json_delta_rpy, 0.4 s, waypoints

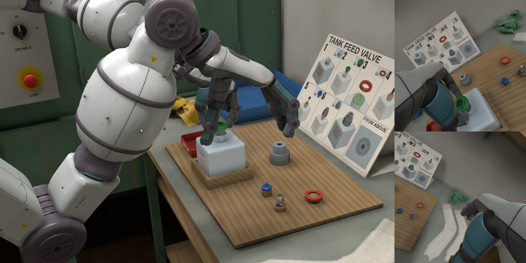R 601 -33 324, 1 0 -100, 100 0 1, 119, tips 21 -13 152, 30 130 154, 6 130 155. L 632 367 160, -1 -1 -100, -99 -15 1, 21, tips 22 -29 153, 22 -85 155, 9 -55 79. Base. Camera 388 -864 732, 13 89 -43, 98 -18 -7

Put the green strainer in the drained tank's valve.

{"right": {"position": {"x": 0.1, "y": -0.1, "z": -0.1}, "rotation": {"roll": 0.0, "pitch": -0.2, "yaw": 0.0}}, "left": {"position": {"x": -0.3, "y": -0.3, "z": -13.9}, "rotation": {"roll": -0.2, "pitch": 0.0, "yaw": 0.0}, "grip": 0.05, "thumb": {"thumb_x": 0.5, "thumb_y": -8.6, "thumb_z": -1.4}, "index": {"index_x": 1.0, "index_y": 9.8, "index_z": -1.9}, "middle": {"middle_x": 0.0, "middle_y": 0.0, "middle_z": -0.1}}, "base": {"forward": 0.0, "left": 0.1, "turn_left": 0.0}}
